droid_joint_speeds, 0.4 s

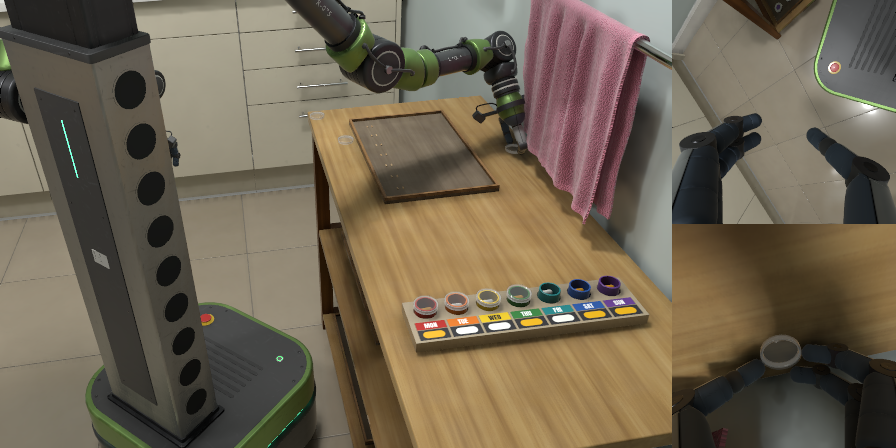R joints 21 35 52 -38 -93 -54, 633 -517 764, 26 -18 -95, 77 64 9, 29, tips 0 -27 129, 12 25 130, -12 13 131. L joints 8 -43 123 0 -99 0, 189 236 687, 34 5 -94, -93 -14 -34, 49, tips 0 34 146, 12 -33 147, -12 -33 147. Torso joints 577. Base. Camera -734 -982 1482, 67 49 -55, 58 -81 -3

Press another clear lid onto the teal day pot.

[-0.12, -0.18, 0.30, 0.00, -0.17, 0.02, 0.78, 0.000, 0.003, 0.000, 0.000, 0.000, 0.000, 0.000, 0.005, 0.001, 0.00, 0.00, 0.00, 0.00, 0.00, 0.00, 0.61, 0.000, 0.000, 0.000, 0.000, 0.000, 0.000, 0.000, 0.000, 0.000, 0.000, 0.000, 0.000, 0.000]
